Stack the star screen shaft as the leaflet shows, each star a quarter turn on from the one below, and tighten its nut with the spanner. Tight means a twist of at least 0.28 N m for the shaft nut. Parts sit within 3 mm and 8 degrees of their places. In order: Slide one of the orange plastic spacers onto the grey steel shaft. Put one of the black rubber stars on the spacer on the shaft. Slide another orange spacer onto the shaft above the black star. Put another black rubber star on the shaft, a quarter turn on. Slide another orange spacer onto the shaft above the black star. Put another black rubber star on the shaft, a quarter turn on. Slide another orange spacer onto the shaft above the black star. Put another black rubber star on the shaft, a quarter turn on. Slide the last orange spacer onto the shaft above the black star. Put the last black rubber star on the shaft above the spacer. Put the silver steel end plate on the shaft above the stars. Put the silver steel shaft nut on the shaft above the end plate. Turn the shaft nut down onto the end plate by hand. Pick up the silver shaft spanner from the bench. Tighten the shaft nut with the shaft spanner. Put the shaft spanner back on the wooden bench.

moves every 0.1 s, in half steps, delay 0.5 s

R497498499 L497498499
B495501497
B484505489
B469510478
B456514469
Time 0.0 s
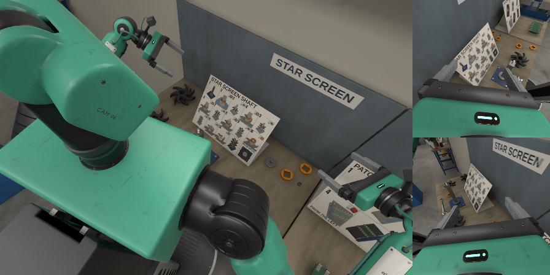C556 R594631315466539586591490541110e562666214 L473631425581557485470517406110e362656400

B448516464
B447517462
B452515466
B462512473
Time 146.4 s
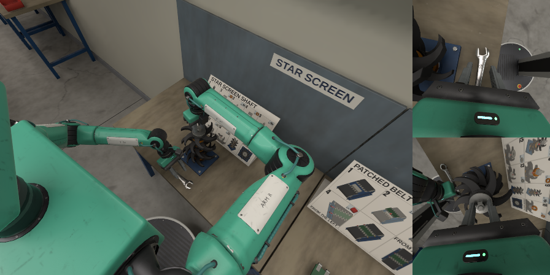C556 R493676378500600500574500567028e554622307 L472727347541584464433500426042e357676370

R499498498500390500500
R499498496500390500500
R499498496498390501500
R501498497498390501500
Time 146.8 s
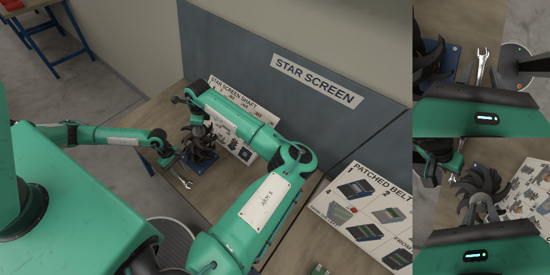C556 R493676378500600500504500600028e554619307 L472727347541584464433500426042e357676370

R501498497500390500500
R501498497501398502500
R499498496500436500500
R499498496500476500500
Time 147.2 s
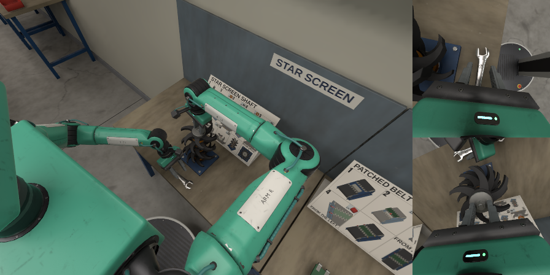C556 R493676378500600500430500572028e554616308 L472727347541584464433500426042e357676370

hold
hold
R499500498500502500487
hold
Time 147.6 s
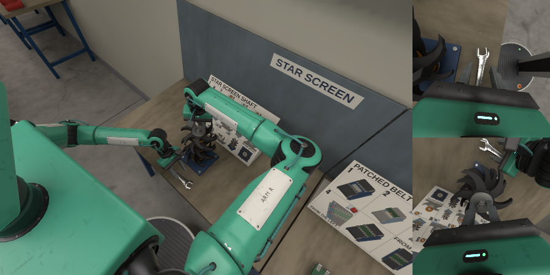C556 R493676378500600500400500501028e555613308 L472727348541584464433500426042e357676370

hold
R501498497
R501498497500508500500
R501498497500546500496
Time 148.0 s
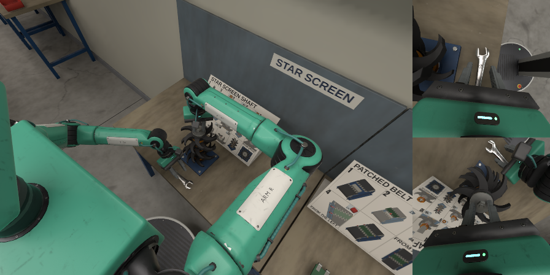C556 R493676378500600500401500490028e555613308 L472727347541584464433500426042e357676370

R501498497502586499500
R501498497502604499500
R501498497500608500500
R499498498499612498500
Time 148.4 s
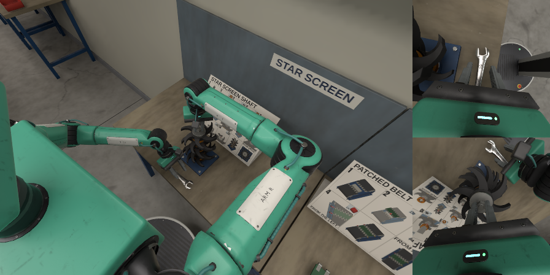C556 R493676378500600500400500490018e554613308 L472727347541584464433500426042e357676370

R499498498501612497500e496520499
R499498498502610499500
R499498498500610500500
R499498498500610500500
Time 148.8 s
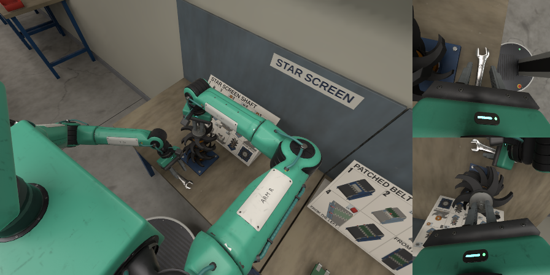C556 R493676378500600500409500541018e555615308 L472727347541584464433500426042e357676370

R499498498502612499500
R497496499501610497500
R497496499499610498500
R498496501502610499500
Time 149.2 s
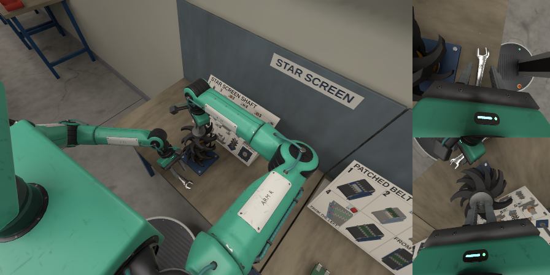C556 R493676378500600500468500595018e554618307 L472727347541584464433500426042e357676370

R498496501502610499500
R498496501502612499500
R498496501502612499500
R500496500502612499500
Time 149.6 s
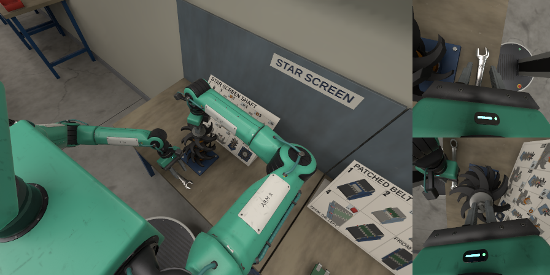C556 R493676377500600500546500589018e554621307 L472727347541584464433500426042e357676370

R500496500501610497500
R500496500501610497500
R500496500501612497500
R500496500501610497500
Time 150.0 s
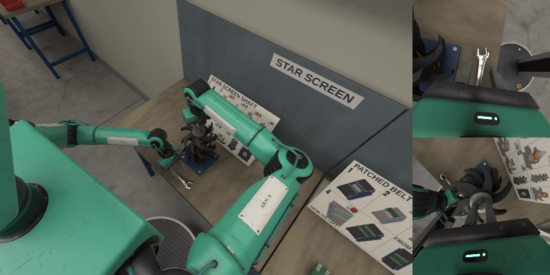C556 R493676377500600499596500528018e553625307 L472727347541584464433500426042e357676370

R500496500501610497500
R500494500501610497500
R500494500501610497500
R500494500501610497500
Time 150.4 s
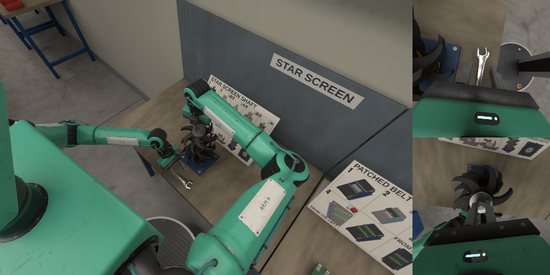C556 R493676377500600499586500449018e552629306 L472727347541584464433500426042e357676370

R500494500502604499500
R500494500502566499500
hold
hold
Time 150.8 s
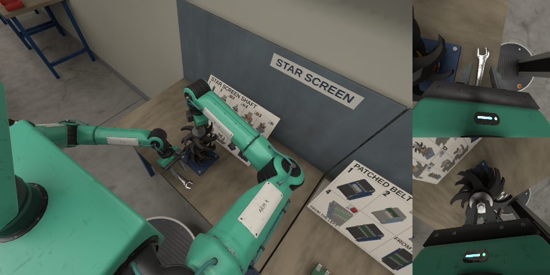C556 R493676377499600500522500402018e551634305 L472727348541584464433500426042e357676370

hold
R500494500500500500510
hold
hold
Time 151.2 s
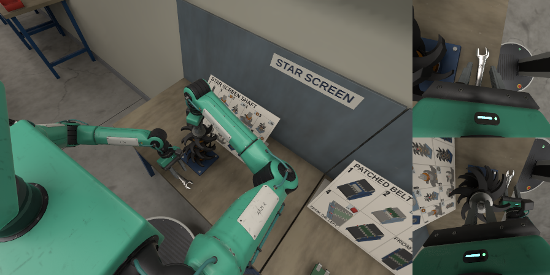C556 R493677378500600500455500410018e549638305 L472727347541584464433500426042e357676370

hold
R501500496500474500500
R501498496500432500500
R501498496500402500500
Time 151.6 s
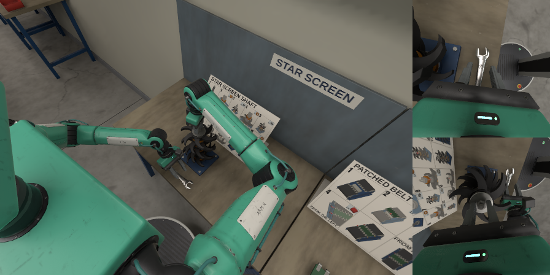C556 R493676378500600500453499412028e549639305 L472727347541584464433500426042e357676370

R499498496500392500500
R499498498500392500500
R501498497501392502500
R501498497501390502500
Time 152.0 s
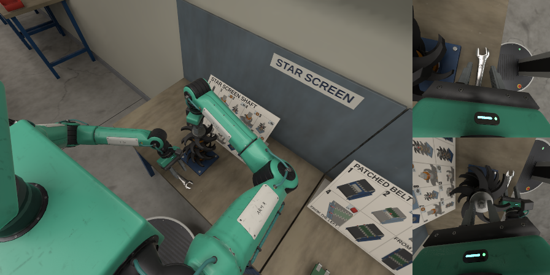C556 R493676378500600499466499406028e549638305 L472727348541584464433500426042e357676370

R501498496500390500500
R499498496500390500500
R499498498500390500500
R501498497501390502500
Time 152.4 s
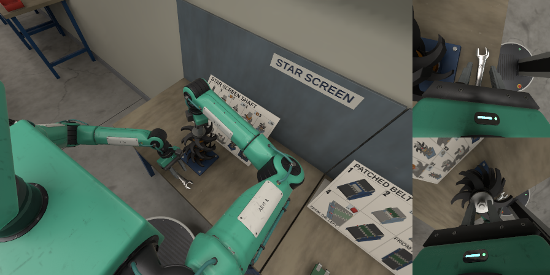C556 R493676378500600500542500409028e551632306 L472727347541584464433500426042e357676370

R501498497501390502500
R501498496498390501500e503490501
R501498496500392500500
R499498498500392500500
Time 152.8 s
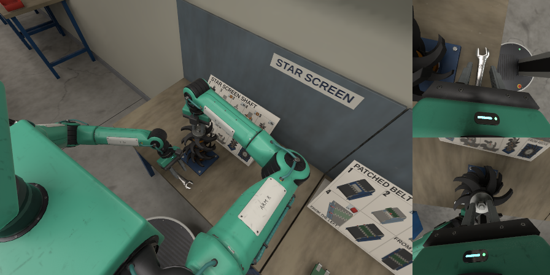C556 R493676378500600500595500468028e552627306 L472727347541584464433500426042e357676370

R499496498500392500500
R499498496498390501500
R501498497501390502500
R501498497501392502500
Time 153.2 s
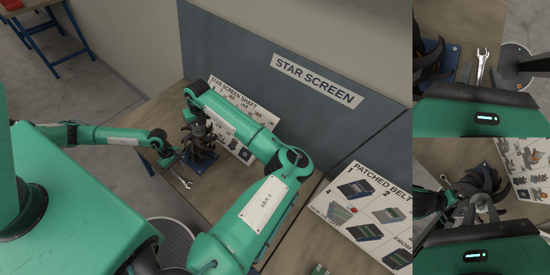C556 R493676378500600500588500547028e553624307 L472727347541584464433500426042e357676370

R501498496500392500500
R499498498500390500500
R499498498498390501500
R501498497498392501500
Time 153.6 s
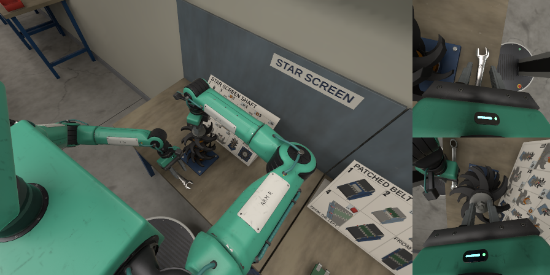C556 R493676378500600500528500596028e554620307 L472727348541584464433500426042e357676370

R501498497500392500500
R501498497500392500500
R499498496500392500500
R499498496500414500500
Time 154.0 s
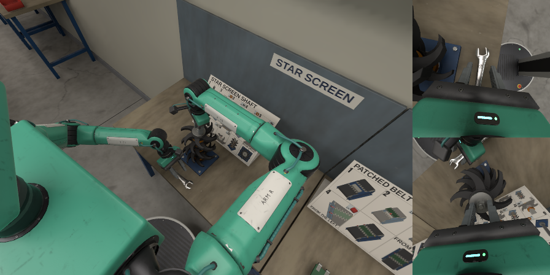C556 R493676378500600500450500587028e554617308 L472727347541584464433500426042e357676370

R501500496500456500500
hold
hold
R499500498500502500487
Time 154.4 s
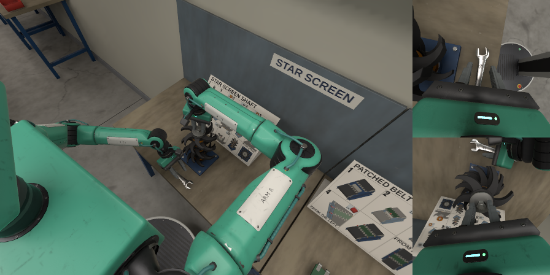C556 R493676378500600500403500524028e554614308 L472727347541584464433500426042e357676370

hold
hold
hold
R501498497500508500500
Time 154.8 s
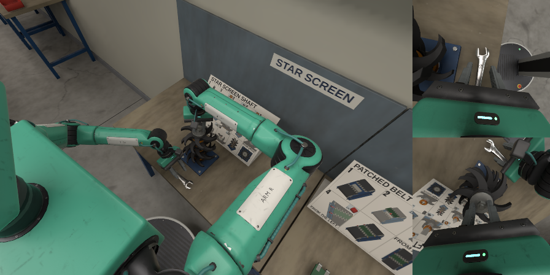C556 R493676378500600500400500495028e555613308 L472727347541584464433500426042e357676370

R501498497500544500496
R501498497500584500500
R501498497500604500500
R501498497502608499500
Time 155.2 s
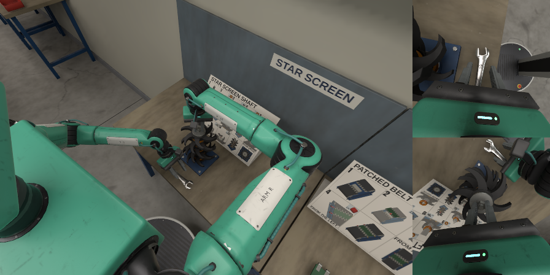C556 R493676378500600500400500496018e554613308 L472727347541584464433500426042e357676370

R499498498502608499500
R499498498502610499500
R499498498502610499500
R499498498501610497500
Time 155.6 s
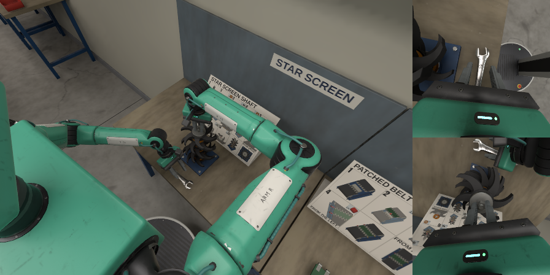C556 R493676378500600500407500536018e554614308 L472727347541584464433500426042e357676370

R499498498499610498500
R499498498500608500500
R499498498502610499500e496520499
R499498498502610499500
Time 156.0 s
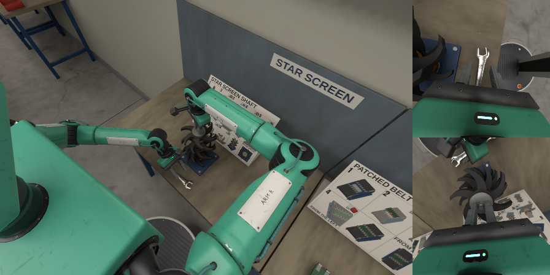C556 R493676378500600500461500592018e554617308 L472727347541584464433500426042e357676370

R499496498502610499500
R499496498501610497500
R499496498501610497500
R500496500502610499500
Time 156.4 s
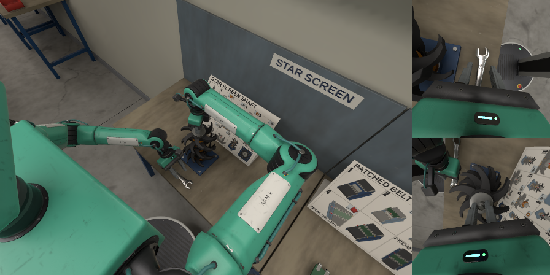C556 R493676378500600500540500592018e554619307 L472727347541584464433500426042e357676370

R500496500502610499500
R500496500501608497500
R500496500501610497500
R500496500501610497500
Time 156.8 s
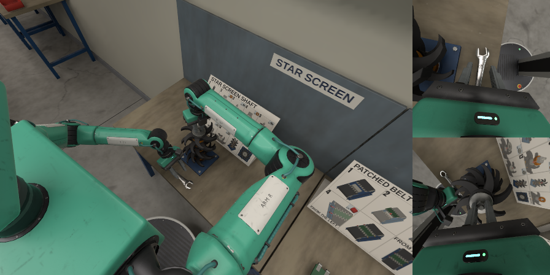C556 R493677377500600500594500535018e554623307 L472727347541584464433500426042e357676370

R500496500501610497500
R500496500501608497500e487528500
R500496500502610499500
R500496500502610499500
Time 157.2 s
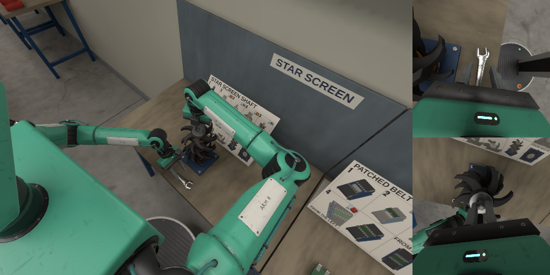C556 R493677377500600500590500457018e553627306 L472727347541584464433500426042e357676370

R500494500502608499500
R500494500501600497500
R499494498501564497500
R499494498502526499500
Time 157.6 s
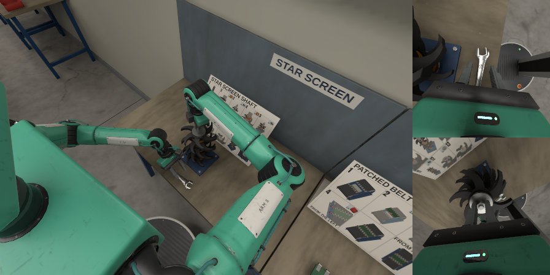C556 R493677377500600500532500405018e551632306 L472727347541584464433500426042e357676370

hold
hold
R499494498500500500510
hold
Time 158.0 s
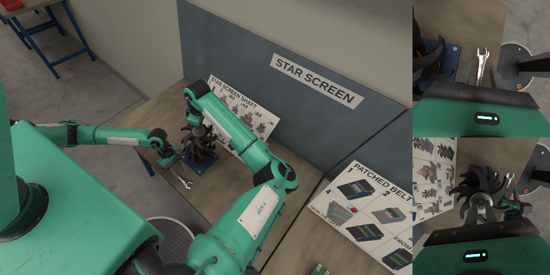C556 R493677378500600500459500409018e549638305 L472727348541584464433500426042e357676370

hold
hold
R501500497502492499500
R501500497500454500500
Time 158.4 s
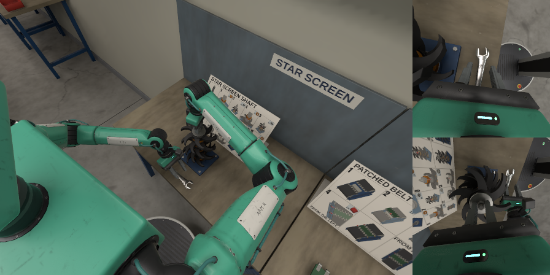C556 R493677378500600500454500411020e549639305 L472727347541584464433500426042e357676370

R501498496500414500500
R499498498500396500500
R499498496500392500500
R499498498501392502500
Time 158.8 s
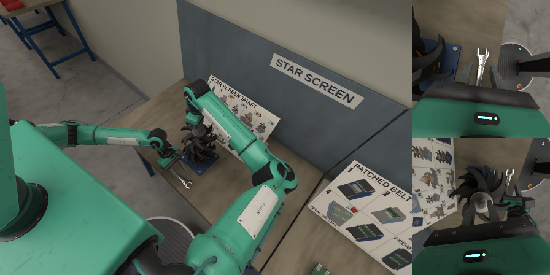C556 R493676378500600500455500411028e548639305 L472727347541584464433500426042e357676370

R501498496499390503500
R501498497500390500500
R501498497500392500500
R499498498500392500500
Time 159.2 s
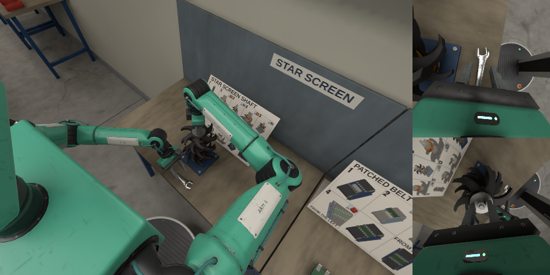C556 R493676378500600500514500401028e550635305 L472727347541584464433500426042e357676370

R501498496500390500500
R501498496501390502500
R501496497499392503500
R501498497498390501500
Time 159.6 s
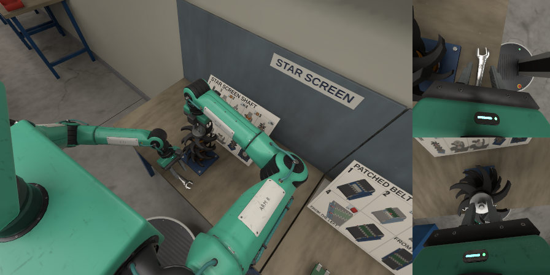C556 R493677378500600500581500442028e552629306 L472727347541584464433500426042e357676370

R499498498500390500500
R499498496500392500500
R501498496501390502500
R501498497501392502500
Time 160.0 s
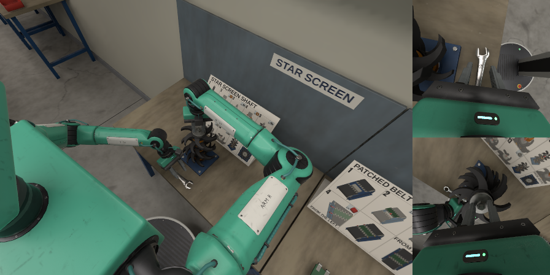C556 R493676378500600500598500518028e553625307 L472727347541584464433500426042e357676370

R501498497500390500500
R499498498500390500500
R499498498498390501500
R499498498498392501500
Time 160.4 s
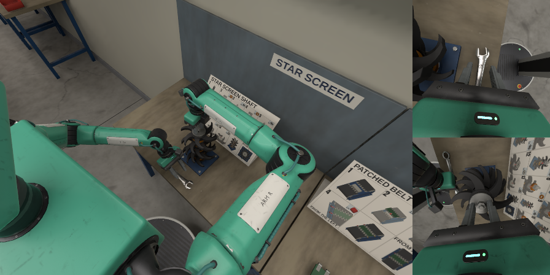C556 R493676378500600500555500584028e554621307 L472727348541584464433500426042e357676370

R499498496500390500500
R501498496501390502500
R501498497501390502500
R501498497500390500500
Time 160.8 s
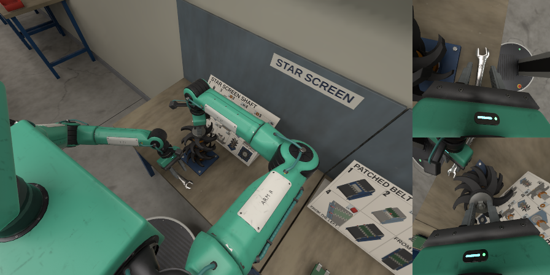C556 R493676378500600500478500597028e554618308 L472727347541584464433500426042e357676370

R499498498500400500500
R499500496500436500500
hold
R501500496500496500500
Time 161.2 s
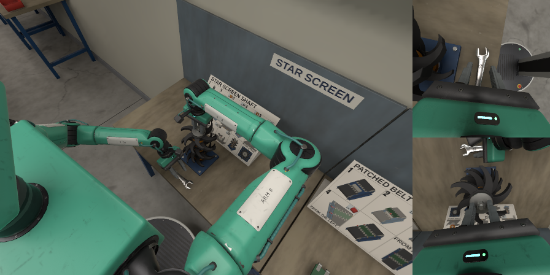C556 R493676378500600500414500551028e555615308 L472727347541584464433500426042e357676370

hold
R501498497500500500487
hold
R501498497
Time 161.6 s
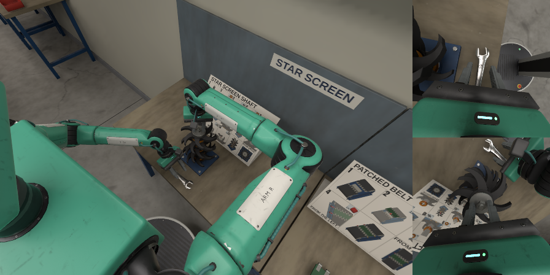C556 R493677378500600500400500495028e555613308 L472727348541584464433500426042e357676370

hold
R501498497500524500496
R501498497500568500500
R501498497499598498500
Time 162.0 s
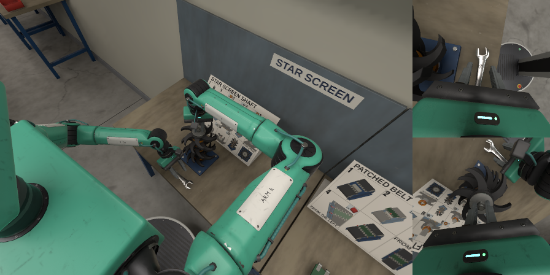C556 R493677378500600500400500495019e555613308 L472727347541584464433500426042e357676370

R501498497499608498500e497518499
R501498497500610500500
R501498497502610499500
R501498497501608497500
R501498497499610498500
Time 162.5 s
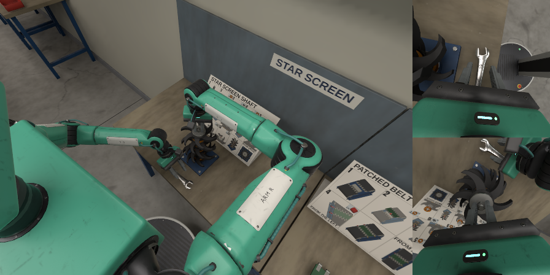C556 R493677378500600500401500517018e555614308 L472727347541584464433500426042e357676370

R501498497499610498500
R501498497499610498500
R501498497499610498500
R501498497499610498500
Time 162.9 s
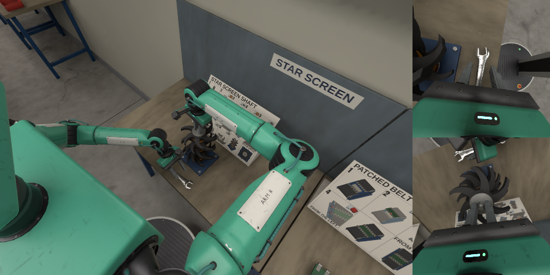C556 R493677378499600500443500582018e555617307 L472727348541584464433500426042e357676370

R501496497499608498500
R501496497499610498500
R501496497501610497500
R499496498501610497500
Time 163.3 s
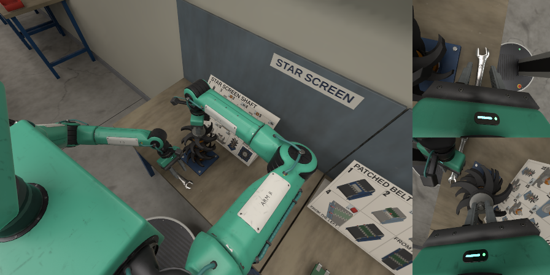C556 R493677378499600500520500598018e554620307 L472727347541584464433500426042e357676370

R499496498502610499500
R499496498502610499500
R499496498502608499500
R499496498501608497500
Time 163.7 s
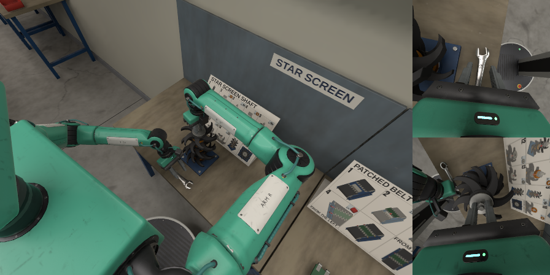C556 R493677378500600500585501553018e554623307 L472727348541584464433500426042e357676370

R499496498501610497500
R499496498500608500500
R499496498500608500500
R499496498502610499500
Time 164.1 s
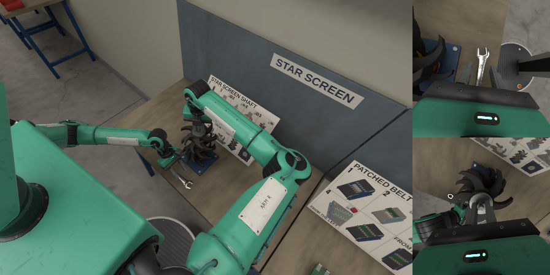C556 R493677378500600500597500475018e553627306 L472727347541584464433500426042e357676370

R499494498501610497500
R497494499500608500500e485530499
R497494499500584500500
R497494499500544500500
